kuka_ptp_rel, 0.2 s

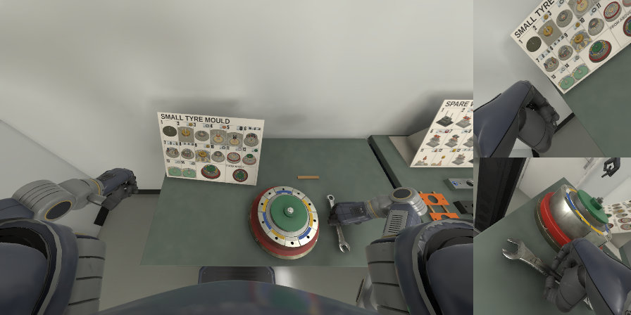R joints 101 27 -65 76 57 -114 -124, 257 -392 13, 0 6 -100, -3 100 6, 5, tips 17 32 107, 18 59 108, 6 43 70, -10 41 62, -21 40 57. L joints 107 99 -122 126 62 -22 23, 326 347 174, 0 0 -100, -99 17 0, 0, tips 21 -44 81, 17 -46 124, 6 -44 74, -10 -40 66, -22 -39 60. Torso joints 705. Base. Head 0 56. Camera 103 0 705, 56 0 -83, 0 -100 0

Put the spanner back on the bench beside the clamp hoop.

R: PTP_REL {A1 -0.02, A2 -0.31, A3 -0.21, A4 -1.48, A5 -0.61, A6 1.17, A7 -1.52}
R: GRIP(0.3)
L: PTP_REL {A1 0.04, A2 -0.01, A3 0.01, A4 0.05, A5 -0.05, A6 -0.03, A7 0.03}
